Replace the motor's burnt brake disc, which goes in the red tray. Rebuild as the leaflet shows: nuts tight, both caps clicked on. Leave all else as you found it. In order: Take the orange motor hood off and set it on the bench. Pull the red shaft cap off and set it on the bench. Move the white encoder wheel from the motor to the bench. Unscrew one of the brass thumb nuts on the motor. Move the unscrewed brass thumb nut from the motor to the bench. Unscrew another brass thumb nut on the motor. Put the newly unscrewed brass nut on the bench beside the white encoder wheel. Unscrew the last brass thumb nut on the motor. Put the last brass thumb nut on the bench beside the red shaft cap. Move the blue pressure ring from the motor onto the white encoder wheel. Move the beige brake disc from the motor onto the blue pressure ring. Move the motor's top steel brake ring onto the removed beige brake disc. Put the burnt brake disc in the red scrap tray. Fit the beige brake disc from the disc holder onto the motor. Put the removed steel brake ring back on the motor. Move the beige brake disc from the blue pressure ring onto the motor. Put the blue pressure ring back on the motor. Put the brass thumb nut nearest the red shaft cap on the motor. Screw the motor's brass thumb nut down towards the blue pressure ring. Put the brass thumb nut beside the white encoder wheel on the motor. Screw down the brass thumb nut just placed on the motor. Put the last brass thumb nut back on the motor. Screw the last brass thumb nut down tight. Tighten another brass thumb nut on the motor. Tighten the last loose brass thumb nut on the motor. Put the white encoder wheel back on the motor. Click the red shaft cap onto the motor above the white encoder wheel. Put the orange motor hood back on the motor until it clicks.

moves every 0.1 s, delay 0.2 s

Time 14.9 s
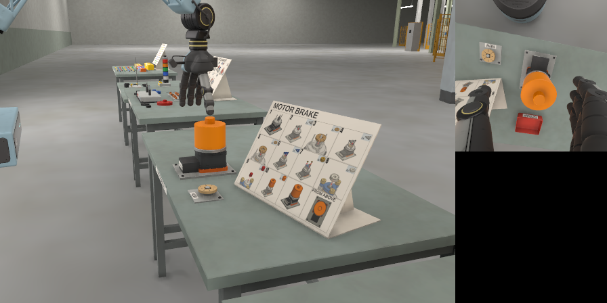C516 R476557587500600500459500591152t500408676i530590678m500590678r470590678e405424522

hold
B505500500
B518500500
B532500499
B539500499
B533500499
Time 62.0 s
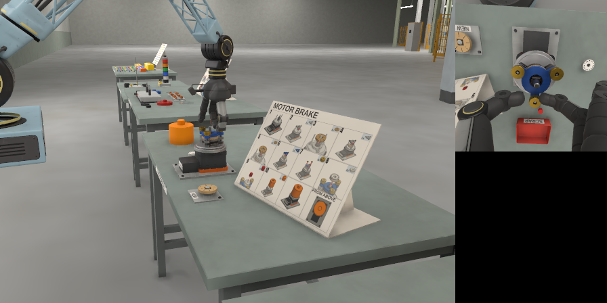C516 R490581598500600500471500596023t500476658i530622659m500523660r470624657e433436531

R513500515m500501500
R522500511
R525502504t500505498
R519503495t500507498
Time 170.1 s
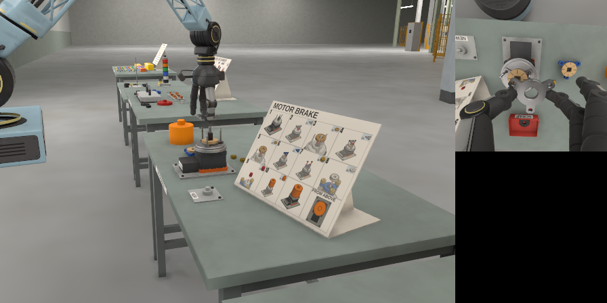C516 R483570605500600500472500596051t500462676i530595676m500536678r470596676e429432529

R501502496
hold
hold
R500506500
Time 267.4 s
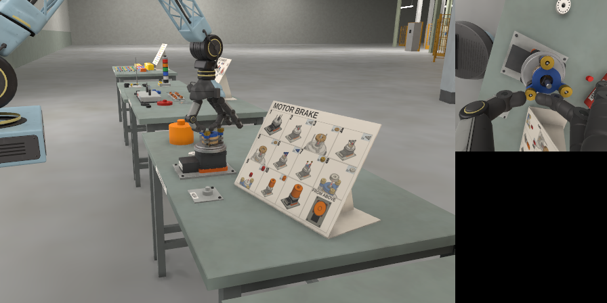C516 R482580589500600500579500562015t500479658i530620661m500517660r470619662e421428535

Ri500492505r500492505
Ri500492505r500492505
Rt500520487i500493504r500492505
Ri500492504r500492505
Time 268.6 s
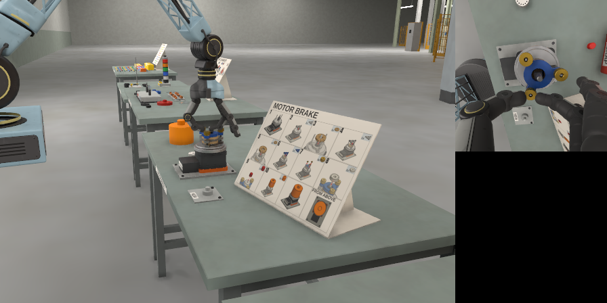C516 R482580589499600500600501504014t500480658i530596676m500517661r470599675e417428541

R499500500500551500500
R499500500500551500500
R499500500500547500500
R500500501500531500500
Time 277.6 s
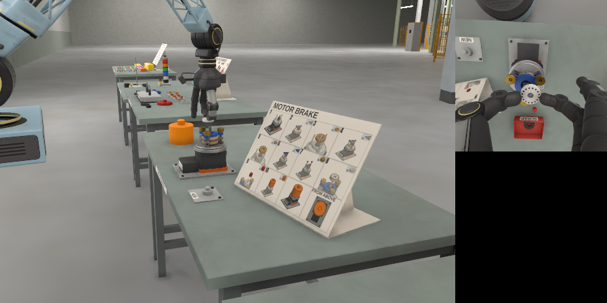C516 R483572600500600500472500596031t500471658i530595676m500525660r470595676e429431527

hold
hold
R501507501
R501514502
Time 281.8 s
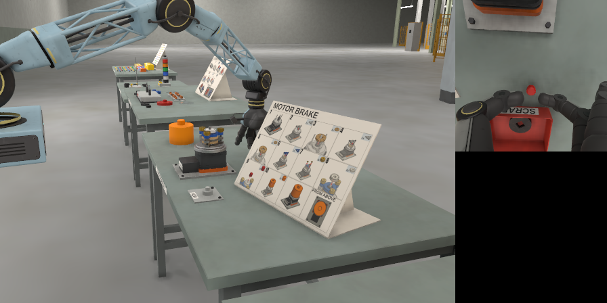C516 R527610621500600500472500596024t500475658i530624657m500523660r470621660e458482548

R501514501500499500500
Ri500502498r500503497
R500499500
Rr500503497
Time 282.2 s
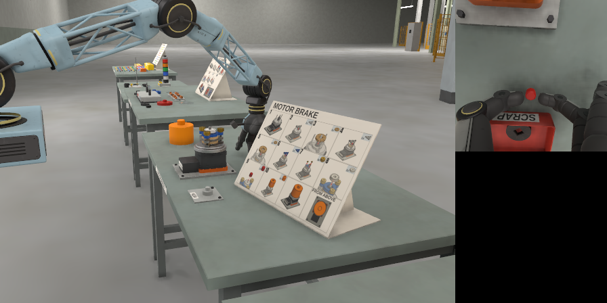C516 R527616621499600499471500596024t500475658i530623659m500523660r470620661e459486550

Rt500502500i500502498m500498500r500506495
Rt500505500m500495500
R500500499
Rt500504500m500495500
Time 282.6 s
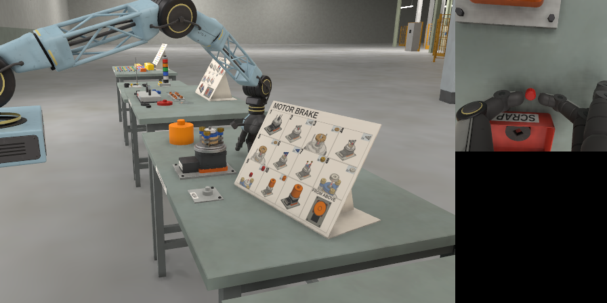C516 R527615621500600500471500596024t500475658i530623659m500522660r470619662e459486550

Rt500503500m500495500
R500500500t500503500m500495500
Rt500503500m500495500
Rt500500499i500502498m500498499
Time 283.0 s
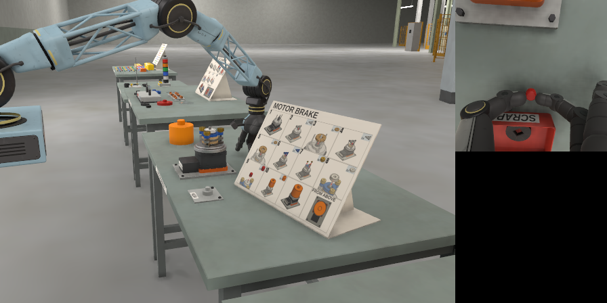C516 R527615621500600500471500596013t500480658i530622659m500517660r470624658e459486549

Rt500503497i500499501m500494496r500497502
Rt500504496i500495504m500492495r500493506
Rt500504497i500493505m500494496r500491507
Rt500506497i500493505m500492496r500494505
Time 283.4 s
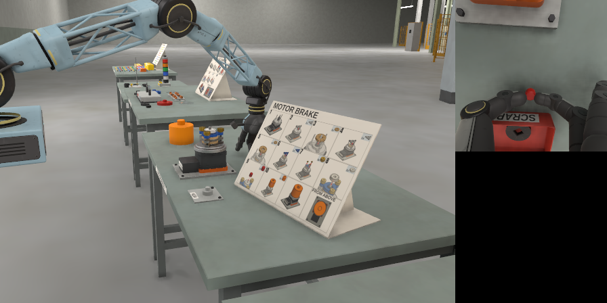C516 R527615621500600500471500596012t500480658i530621660m500515660r470623658e459486549

R500497500i500492506m500491496r500496503
R500488501i500492505r500498501
R500481501i500492505m500490495r500498501
R500485500i500493504r500499501
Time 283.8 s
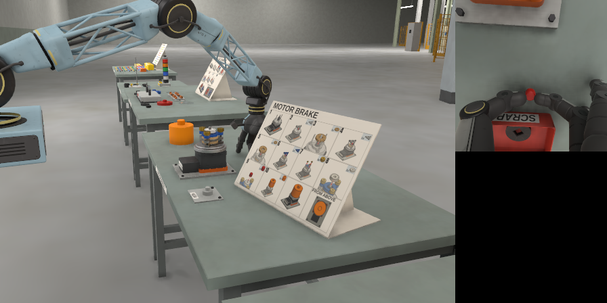C516 R527615621500600500471500596012t500480658i530612667m500515660r470611668e459485549

Ri500492505
R500501500
hold
hold
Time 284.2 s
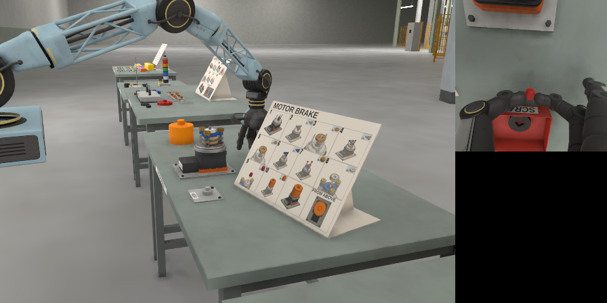C516 R527610621500600500471500596012t500480658i530604672m500515660r470606672e458483549

R499497500
R498484499
R496467497
R487450493
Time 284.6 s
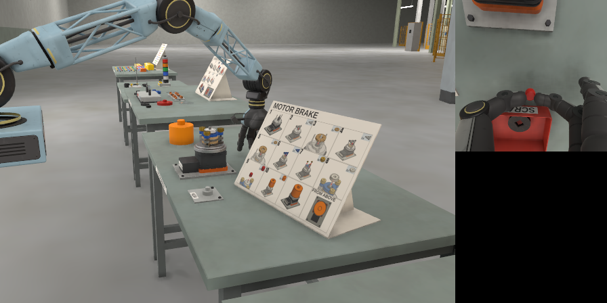C516 R527610621500600500471500596012t500480658i530599675m500515660r470607671e458483549

R476443487e483448478
R466444481e480443471
R461450475e477443469
R454459472e471444471
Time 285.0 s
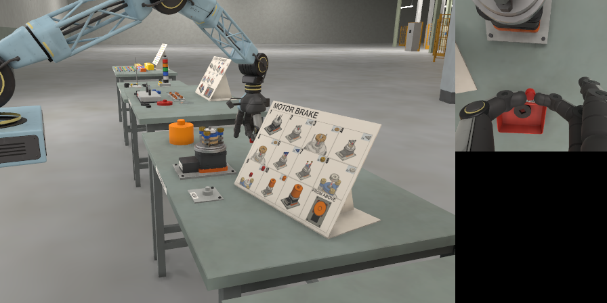C516 R522593619500600500471500596012t500480658i530599675m500515660r470607671e453468544

R448466470e467447472
R444476469e466453474
R446486469
R457498476
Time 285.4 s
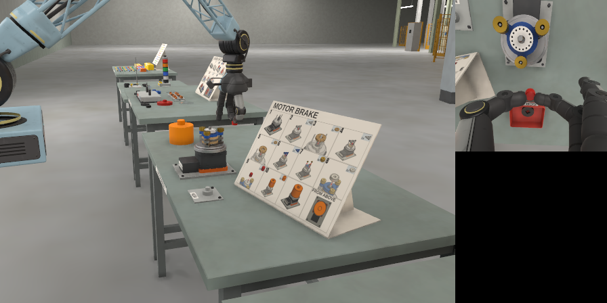C516 R503575609501600500471500596012t500480658i530599675m500515660r470607671e441444532

R471507484
R486509492
hold
R499501499
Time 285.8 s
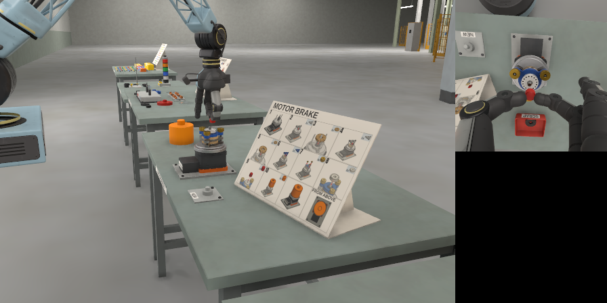C516 R486573599501600500471500596012t500480658i530599675m500515660r470607671e431432525

hold
hold
R500504500
R499510500
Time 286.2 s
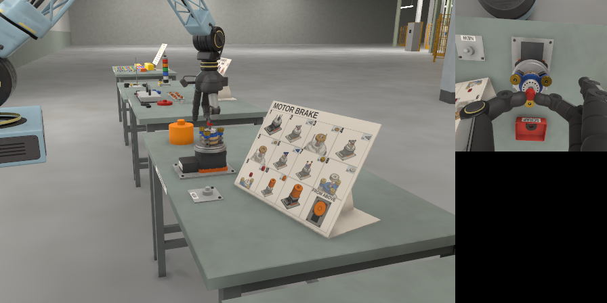C516 R484574598500600500471500596012t500480658i530599675m500515660r470607671e431432525

R499513499
R499510499
R500507499
R500508499
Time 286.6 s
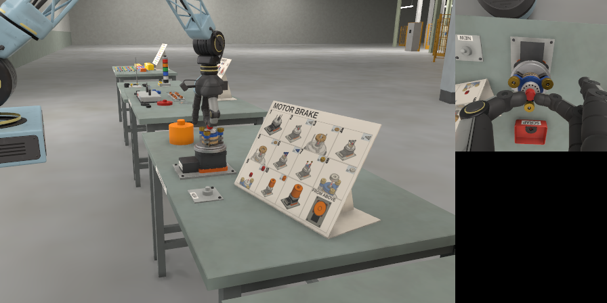C516 R484578598500600500471500596012t500480658i530599675m500515660r470607671e432434526

R500508499
hold
hold
hold
R499505499
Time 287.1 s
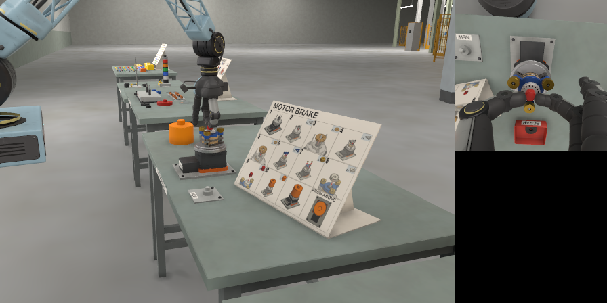C516 R484578598500600500471500596012t500480657i530599675m500516659r470607671e433434527

R500502499
R500501499
R500499499
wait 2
Rm500491496r500501499
Rt500502499m500496498r500501500
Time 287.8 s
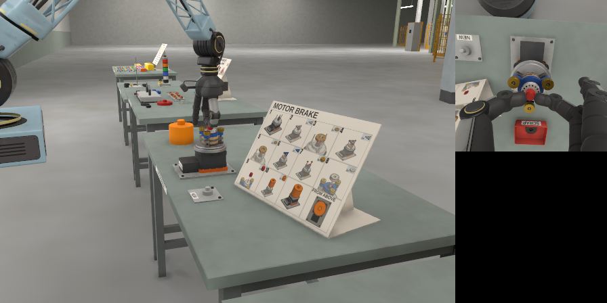C516 R484578598500600500471500596012t500480658i530599675m500515660r470607671e433434526

R500501499t500499500m500499500
Rm500501500r500501499
Rt500498500
Rm500502500
Rt500497500m500503500
R500500500t500496500i500505497m500506500r500502499
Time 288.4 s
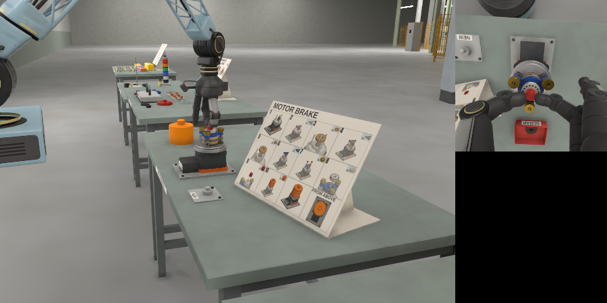C516 R484578598500600500471500596013t500479658i530599675m500516659r470607671e433434526

Ri500514491m500507501r500510493
Rt500498500i500515491m500504501r500513491
R500496500i500515490r500513490
R501488500t500496500i500513490m500504500
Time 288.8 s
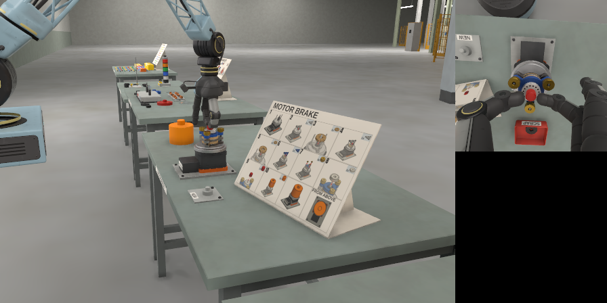C516 R484578598500600500471500596022t500476658i530604672m500521659r470610669e433434526

R499483506t500493500i500508493m500507500r500505495
R494485519t500492501i500505495m500507500r500503497
R486492535i500505496
R479497550t500497500i500503497
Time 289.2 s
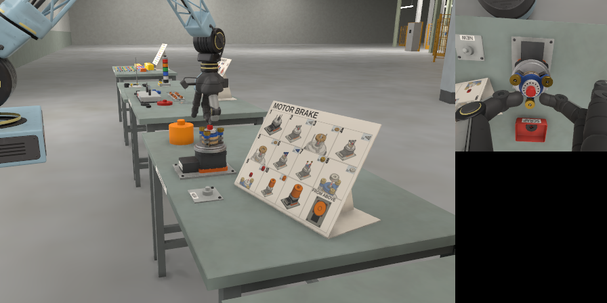C516 R484574599500600500471500596030t500473657i530621661m500526660r470622659e431432526

R475500560t500499500r500501499
R475504563i500505496
R476508562i500503497
R477509562
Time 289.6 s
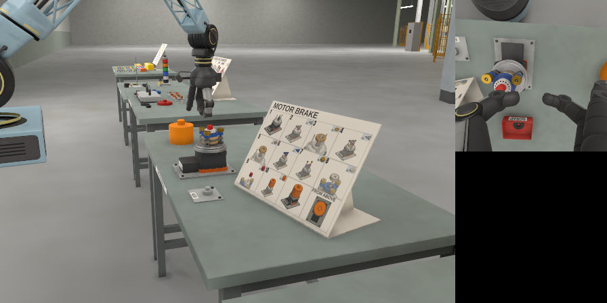C516 R477572617500600500471500596039t500468658i530620662m500530660r470624657e430435536

R477509563i500505496
R478510563i500503497
R478510562
R478510561i500505496
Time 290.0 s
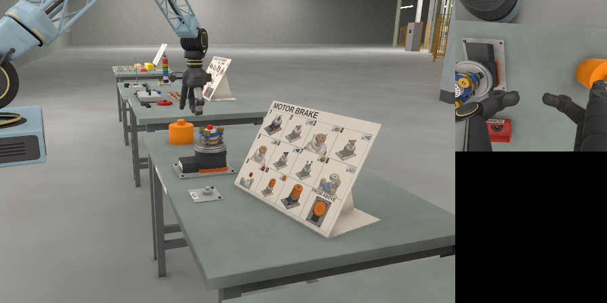C516 R468575643500600499471501596040t500467658i530619662m500530660r470624657e429445554

R477511560i500505496
R477514560
R478515558i500504497
R480516553
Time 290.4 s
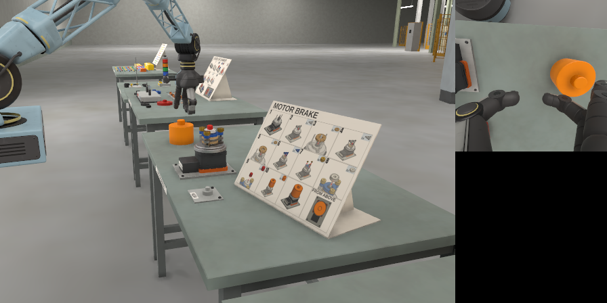C516 R459580669499600499471501596040t500467658i530621660m500530660r470624657e425459571

R483516544
R489515530
R494512518
hold
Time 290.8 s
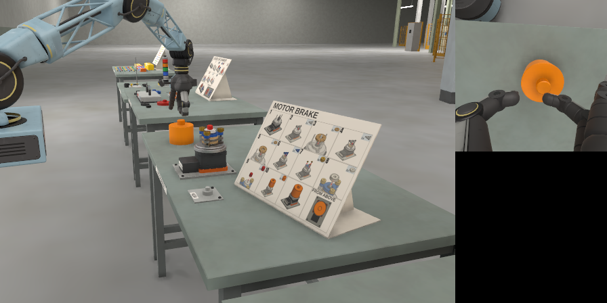C516 R451586691499600499471501596040t500467658i530624658m500530660r470624657e420477588

R500501501
hold
hold
hold
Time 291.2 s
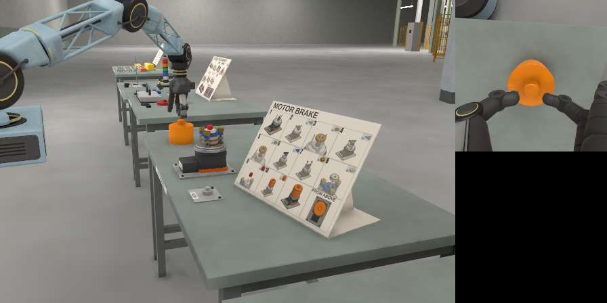C516 R450589695500600499471501596040t500467658i530624658m500530660r470624657e418482591

hold
R500499500
R500499500
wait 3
R500506499
R500512499
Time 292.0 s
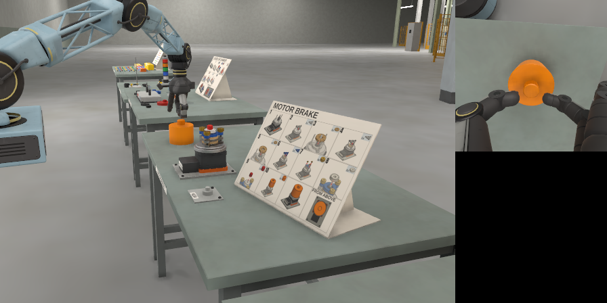C516 R450589695500600500471500596040t500467658i530624658m500530660r470624657e418481591

R500515499
R500512500
hold
hold
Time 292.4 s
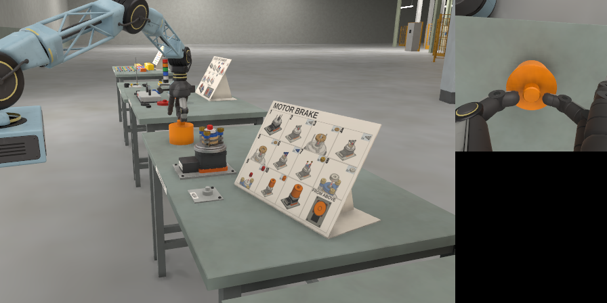C516 R450594695500600500471500596040t500467658i530624658m500530660r470624657e418483591

hold
R500501499t500502500m500498500
Rt500506500m500495500
Rm500495500
Rm500495500
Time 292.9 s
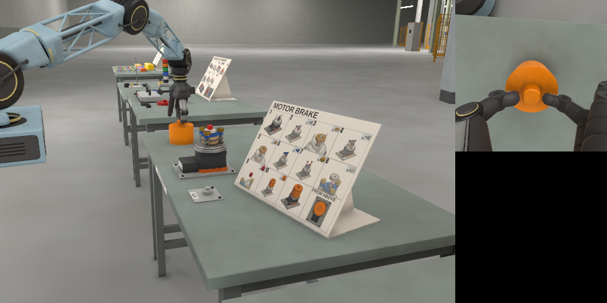C516 R450595695500600500471500596038t500468658i530624658m500530660r470624657e418484592

Rt500503500m500501500
Rt500500499m500496498
Rt500505497i500498502m500487494r500495505
Rt500510494i500494505m500478489r500493506
Rt500513493i500490508m500477488r500493506
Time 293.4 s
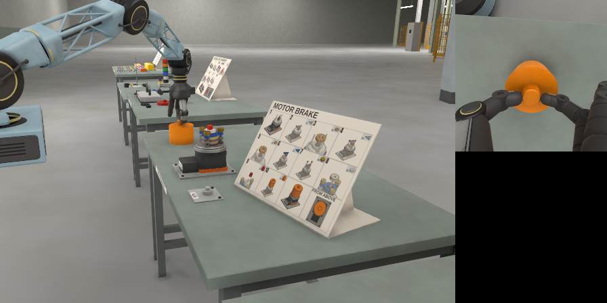C516 R450595695500600500471500596030t500472658i530624658m500526660r470624657e419484592

Rt500514494i500491507m500478489r500492506
Ri500492506m500478489r500492506
Ri500492505r500492506
Rt500514493i500492505r500492505
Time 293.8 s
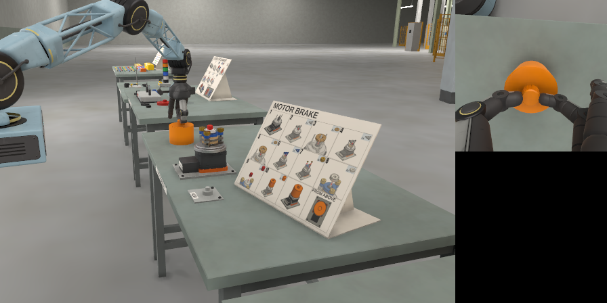C516 R450595695500600500471500596026t500473657i530614666m500523659r470616664e418484592

R500498500i500492505r500492505
R499489500i500492505r500493504
R499481500r500492504
R500483499
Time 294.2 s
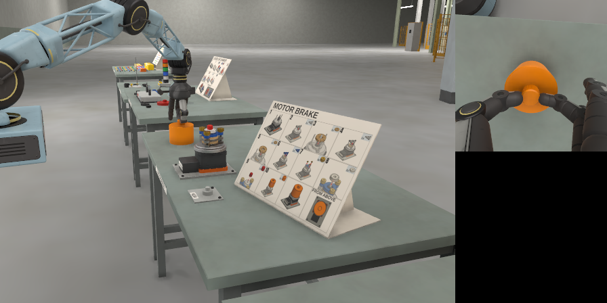C516 R450595695500600499471501596026t500473657i530605672m500523659r470606671e418484592

R501492499r500495503
Rr500495502
hold
R500498497e504498497
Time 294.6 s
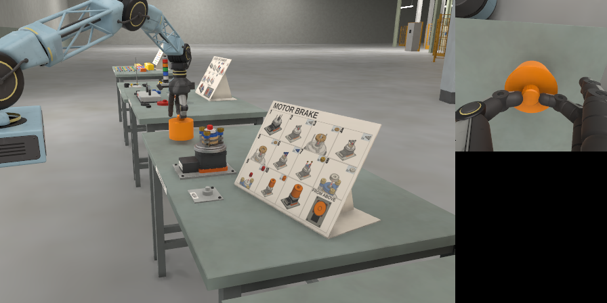C516 R450590695500600500471500596026t500473657i530600675m500523659r470598675e418481591

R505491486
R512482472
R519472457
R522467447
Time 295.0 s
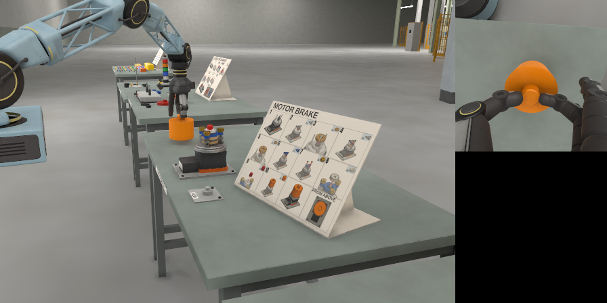C516 R452587690500600500471500596026t500473657i530600675m500523659r470595676e421475586

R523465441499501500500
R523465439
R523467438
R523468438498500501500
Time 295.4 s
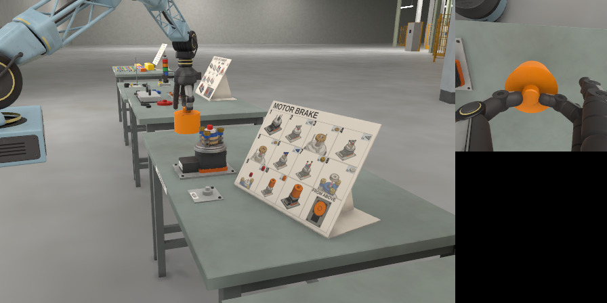C516 R459575670501600500472500596026t500473657i530600675m500523659r470595676e424459573

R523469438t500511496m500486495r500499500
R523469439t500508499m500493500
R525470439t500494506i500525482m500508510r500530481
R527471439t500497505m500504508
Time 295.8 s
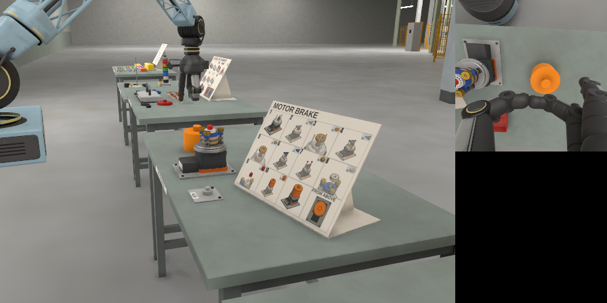C516 R468562645501600499472501596000t500485653i530600675m500504651r470594676e425442554

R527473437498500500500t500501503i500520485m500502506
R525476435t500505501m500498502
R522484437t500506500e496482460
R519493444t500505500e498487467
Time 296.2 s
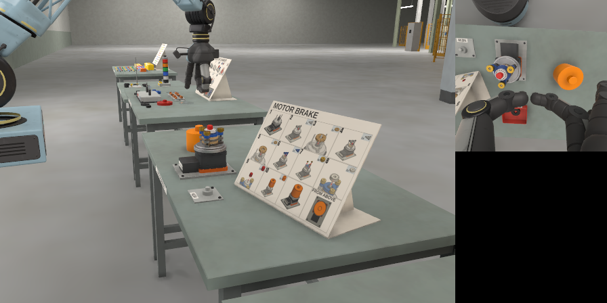C516 R478551619501600499471502596001t500484658i530624658m500508660r470624658e423430535

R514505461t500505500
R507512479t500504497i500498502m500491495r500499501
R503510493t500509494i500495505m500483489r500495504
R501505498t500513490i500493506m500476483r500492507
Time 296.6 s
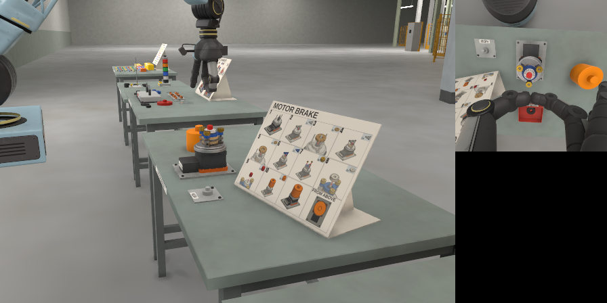C516 R484549599501600498471502596000t500488658i530624657m500508661r470624657e421423522

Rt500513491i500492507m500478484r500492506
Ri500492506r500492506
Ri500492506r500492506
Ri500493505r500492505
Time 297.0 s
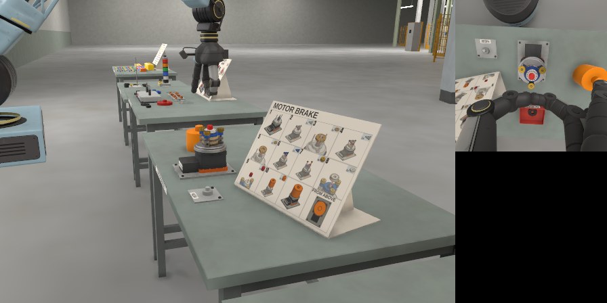C516 R485551598501600498472502596000t500489657i530617663m500506660r470616664e422424521

R498503506t500510493i500501499m500482487r500496503
R496509519t500498498i500509493m500498495r500505496
R493518534t500484501i500510493m500518500r500514490
R491526546t500478503i500517487m500525501r500513490
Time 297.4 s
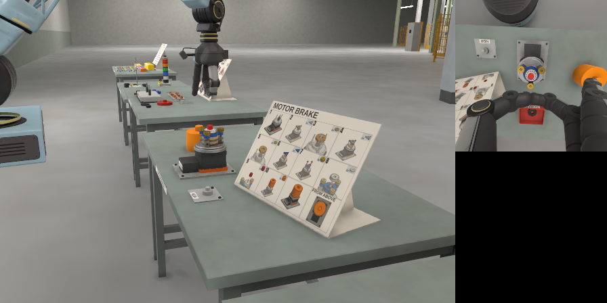C516 R484552600501600498472502596000t500489657i530607671m500506660r470609669e422424522

R489529554501500500500r500510492
R487530559i500509493m500512501
R485530560i500505496
R484531560t500498500
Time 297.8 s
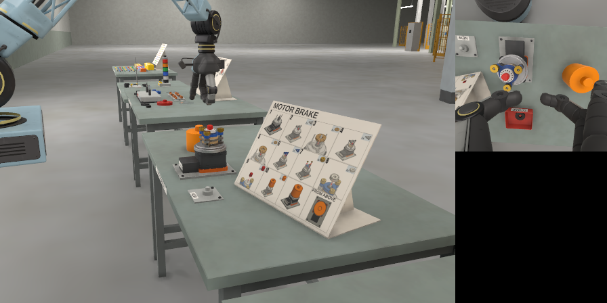C516 R481562619500600498472502596035t500470659i530621660m500528660r470623658e427433534

R485532559502500500500t500500499
R488532559i500501499
R490532555i500502498
R489530550
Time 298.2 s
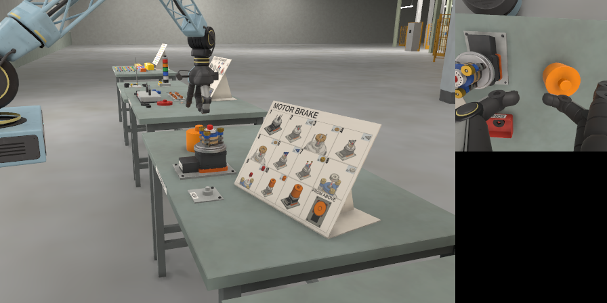C516 R475575643499600498472502596040t500467658i530623659m500530660r470625657e431446552

R490526540
R494519527i500503497
R498512515
hold
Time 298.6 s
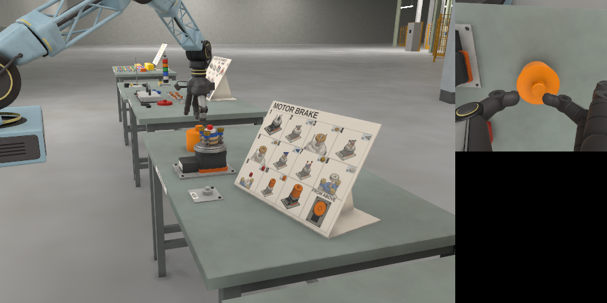C516 R471587663499600498472501596040t500467658i530623659m500530660r470625657e432462568

hold
hold
hold
R500507501
